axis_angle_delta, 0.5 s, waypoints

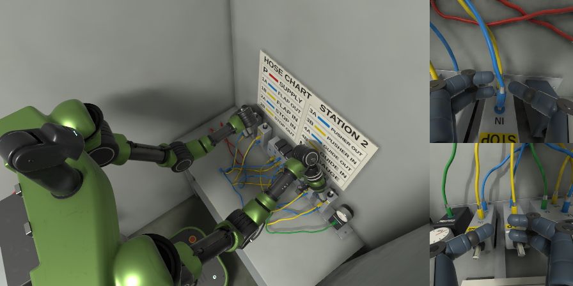R 685 -187 175, 9 0 -100, 0 100 0, 18, tips 0 -18 130, 12 16 131, -12 17 131. L 675 271 83, 14 0 -99, 2 100 0, 17, tips 0 18 129, 12 -18 130, -12 -16 130. Base. Camera 212 -380 1277, 22 49 -85, 83 -54 -10

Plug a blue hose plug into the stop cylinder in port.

right position: 0.0 0.0 0.0; gripper: 1.7; thumb: 0.0 0.0 0.0; index: 0.0 0.0 0.0; middle: 0.0 0.0 0.0
left position: 1.2 0.1 0.0; rotation: 0.01 -0.10 1.00 1.3; gripper: 1.6; thumb: 0.0 0.0 0.0; index: 0.0 0.1 0.0; middle: 0.0 0.0 0.0
base: 0.0 0.0 0.0
